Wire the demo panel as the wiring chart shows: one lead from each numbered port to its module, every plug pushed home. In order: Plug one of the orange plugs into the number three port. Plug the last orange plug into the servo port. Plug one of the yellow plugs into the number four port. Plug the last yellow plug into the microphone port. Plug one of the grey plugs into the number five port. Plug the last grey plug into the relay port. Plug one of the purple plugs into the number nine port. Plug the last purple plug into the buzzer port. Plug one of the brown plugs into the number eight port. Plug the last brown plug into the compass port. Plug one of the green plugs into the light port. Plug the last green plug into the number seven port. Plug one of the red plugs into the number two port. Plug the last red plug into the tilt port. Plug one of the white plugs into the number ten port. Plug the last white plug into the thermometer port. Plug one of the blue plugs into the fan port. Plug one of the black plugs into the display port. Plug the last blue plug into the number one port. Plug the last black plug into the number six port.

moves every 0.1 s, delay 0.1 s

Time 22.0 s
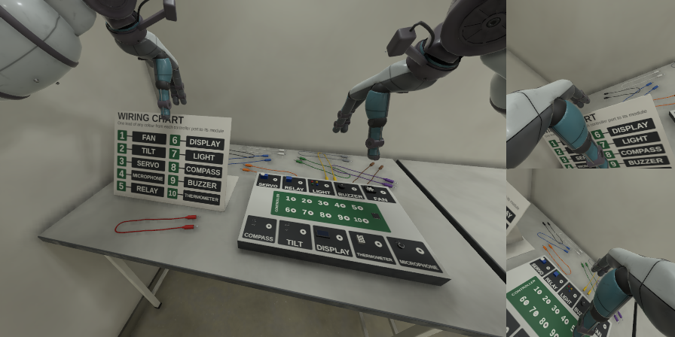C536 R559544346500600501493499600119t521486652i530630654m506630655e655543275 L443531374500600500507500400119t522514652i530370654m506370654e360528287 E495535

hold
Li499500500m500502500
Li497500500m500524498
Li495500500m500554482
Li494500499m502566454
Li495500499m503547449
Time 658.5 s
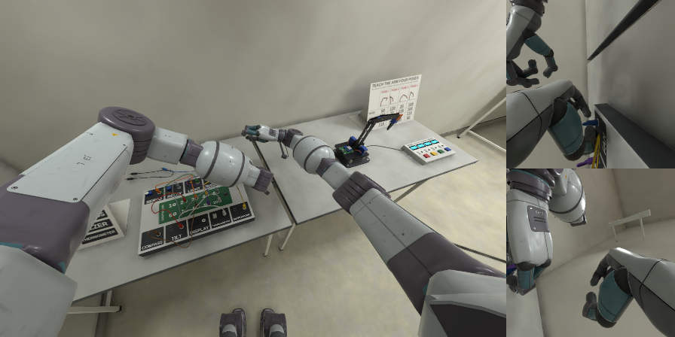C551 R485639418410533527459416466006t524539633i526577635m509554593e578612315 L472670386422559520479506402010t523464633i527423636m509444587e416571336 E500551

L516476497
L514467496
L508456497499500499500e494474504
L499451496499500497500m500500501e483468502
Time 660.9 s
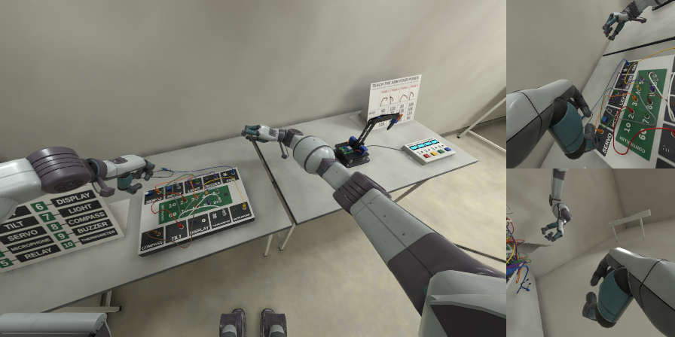C551 R485639418410533527459416466006t524539633i526577635m509554593e579612315 L394630339489599505467501406006t524461633i527423635m509446593e325545223 E500551

L452496477497501493500
L459496480
R506500495500501497500 L473499486498500498500
R514497488500501494500 L488499494
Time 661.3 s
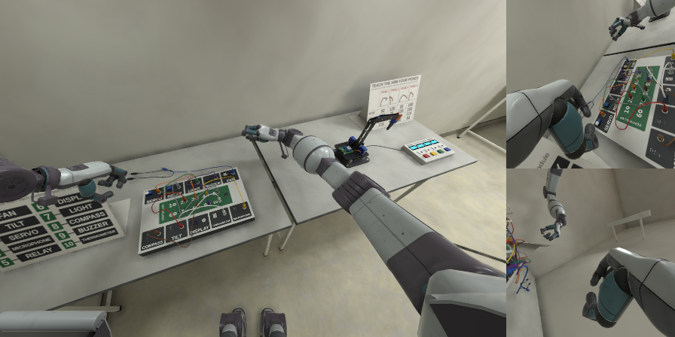C551 R485639419410533527459416466006t524539633i526577635m509554593e578612316 L375628330499600502465501406006t524461633i527423635m509446593e327548201 E500551

R521494484500502492500
R520495484500502491500
R517496484500502491500
R514495486499503492500
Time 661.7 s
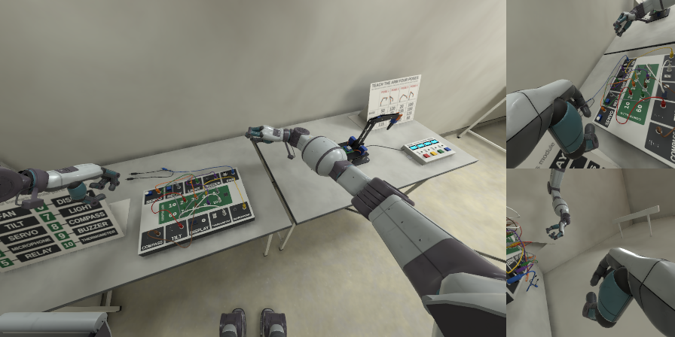C551 R491638413415543530449421467006t524539633i526577635m509554593e593612309 L372628328500600500466500406006t524461633i527423635m509446593e327548198 E500551

R513496487499503492500
R513496488499503492500
R514496489499503493500
R514496489498503493500
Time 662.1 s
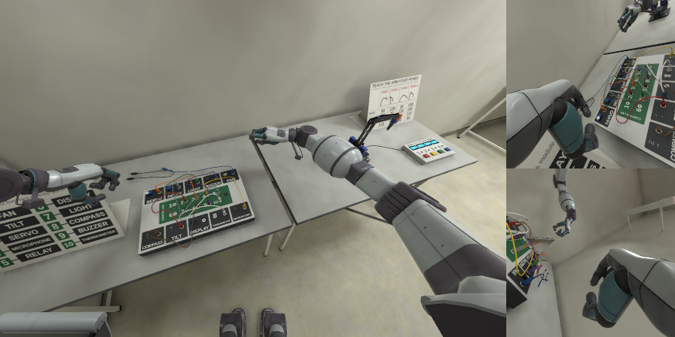C551 R497637408422553533438427470006t524539633i526577635m509554593e608609304 L372628328500600500466500406006t524461633i527423635m509446593e328548198 E500551

R512498489498504493500
R511496490498504494500 L500500500
R511497489498504494500
R511496490498505494500
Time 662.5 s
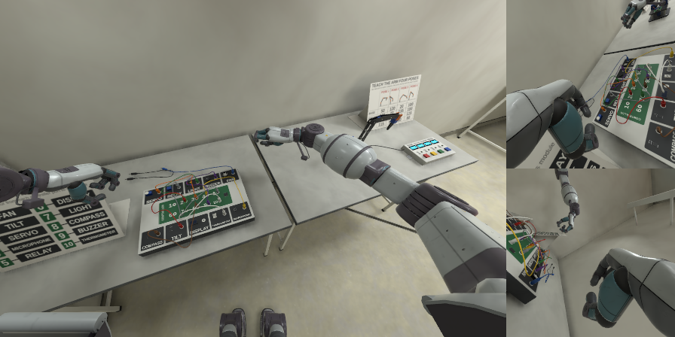C551 R502636403429561536430433476006t524539633i526577635m509554593e618604299 L372628328500600500466500406006t524461633i527423635m509446593e328548198 E500551

R511497490498505494500
R511498490498505495500
R511498491498505495500
R510497491497505496500
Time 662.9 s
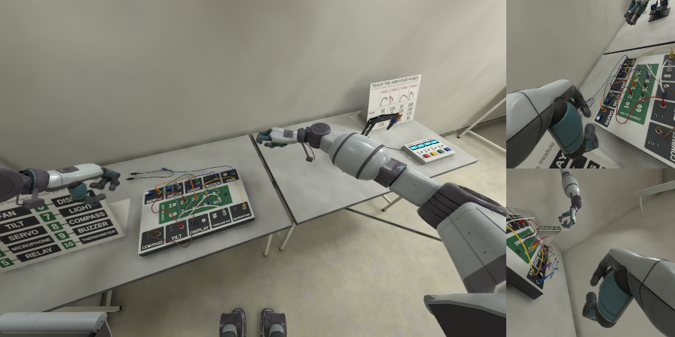C551 R507636399438568539423439483006t524539633i526577635m509554593e627598295 L372628328500600500466500406006t524461633i527423635m509446593e328548198 E500551

R510497491497505496500
R510498491497506497500
R511497491497506497500
R511497491497506497500
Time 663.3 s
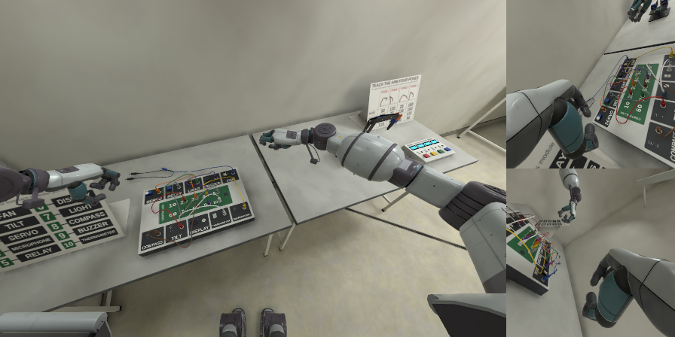C551 R512635396445573541419443492006t524539633i526577635m509554593e634592292 L372628328500600500466500406006t524461633i527423635m509446593e328548198 E500551

R510497491497506498500
R510498490497506499500
R510497491497506499500
R511498491497506499500
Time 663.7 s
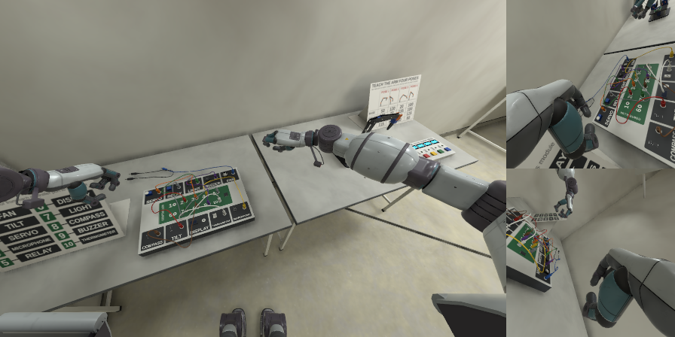C551 R517634392451576542417445502006t524539633i526577635m509554593e640586289 L372628328500600500466500406006t524461633i527423635m509446593e328548198 E500551

R511498491497507500500
R510498490497507500500
R510497490497506500500
R511497491497506501500
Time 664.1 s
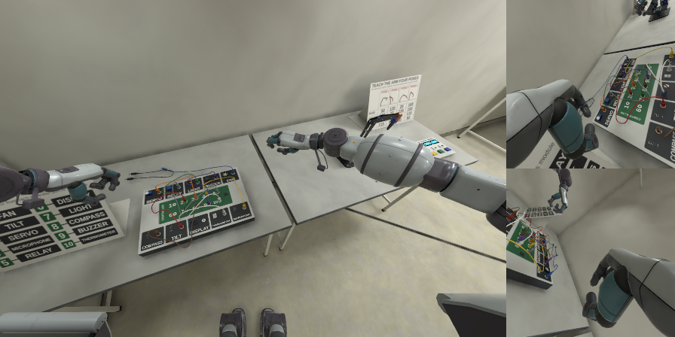C551 R521633388456578544417446513006t524539633i526577635m509554593e646579285 L372628328500600500466500406006t524461633i527423635m509446593e328548198 E500551

R511498491497507502500
R511499491497507502500
R511497491497506502500
R511498490497506502500
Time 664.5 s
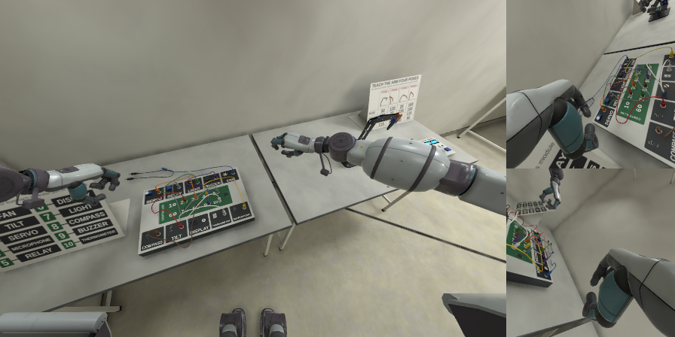C551 R526632385458579545420445523006t524539633i526577635m509554593e650574281 L372628328500600500466500406006t524461633i527423635m509446593e328548198 E500551

R511498490497506503500
R512498490497506504500
R512497490498506504500
R513498490498506504500
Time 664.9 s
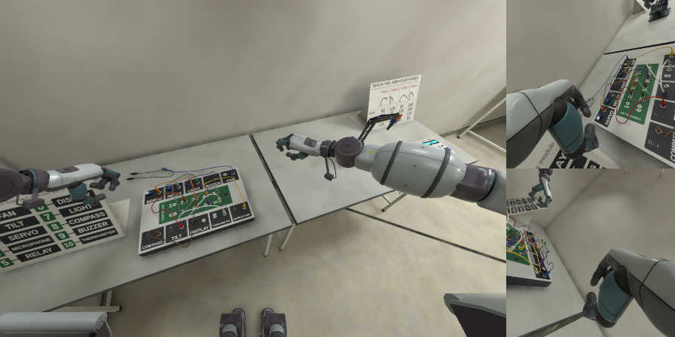C551 R530631381459579545425443532006t524539633i526577635m509554593e654571275 L372628328500600500466500406006t524461633i527423635m509446593e328548198 E500551

R513497490498506505500
R513498489498506505500
R513498488499506505500
R513498488499506506500
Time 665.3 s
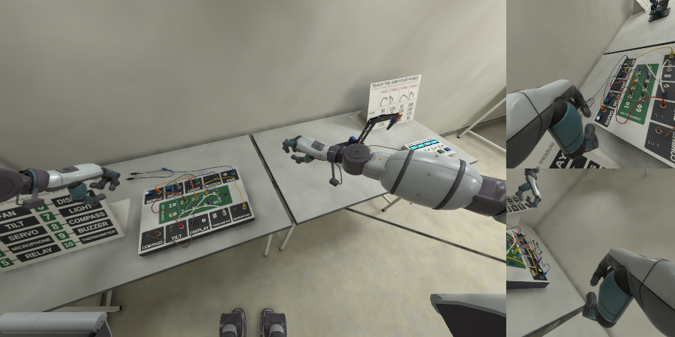C551 R536630376457578546432439540006t524539633i526577635m509554593e657573267 L372628328500600500466500406006t524461633i527423635m509446593e328548198 E500551

R511499491499504505500
hold
hold
hold
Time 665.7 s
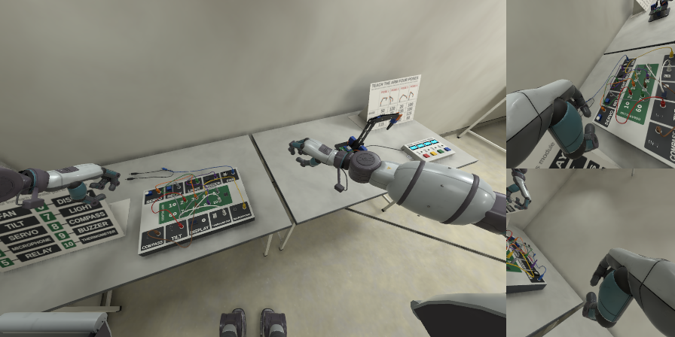C551 R540629373455576547438436545006t524539633i526577635m509554593e659577258 L372628328500600500466500406006t524461633i527423635m509446593e327548199 E500551

R499501500
hold
hold
R500500499
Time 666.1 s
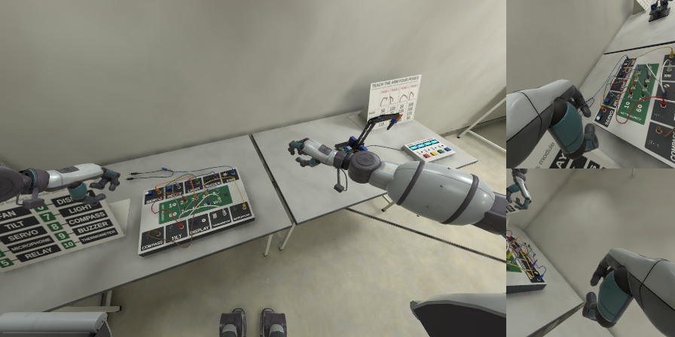C551 R540629373455576547438436545006t524539633i526577635m509554593e659578258 L372628328500600500466500406006t524461633i527423635m509446593e328548198 E500551

hold
hold
R505499495500502502500
R511498490499503504500
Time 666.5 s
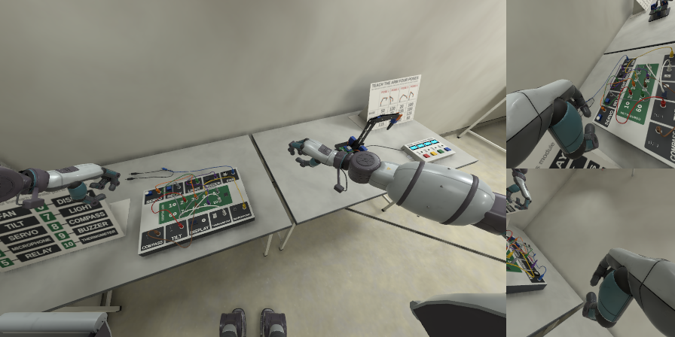C551 R539629373455576547438436545006t524539633i526577635m509554593e659578258 L372628328500600500466500406006t524461633i527423635m509446593e328548198 E500551

R514498487499504506500
R514496487500503506500
R514498487500503505500
R517497486500503504500e502509469
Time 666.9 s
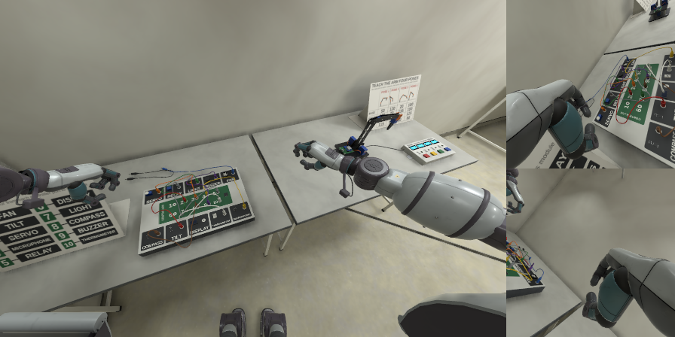C551 R544628368452573548445432548006t524539633i526577635m509554593e660584247 L372628328500600500466500406006t524461633i527423635m509446593e328548199 E500551

R520497483500502503500e504503467
R517497485500501502500e504500474
R509498492e502500487
Re500501497
